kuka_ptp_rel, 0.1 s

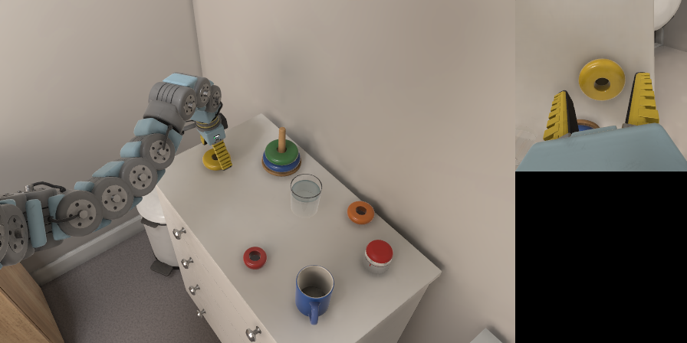R joints 6 16 27 14 33 -36 -144, 594 -419 30, 3 -10 -100, 95 31 0, 92. Torso joints 229. Base. Camera -307 -343 948, 65 -14 -74, -23 -97 -2

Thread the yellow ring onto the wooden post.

PTP_REL {A1 -0.05, A2 0.01, A3 -0.22, A4 -0.22, A5 -0.44, A6 0.29, A7 -0.22}
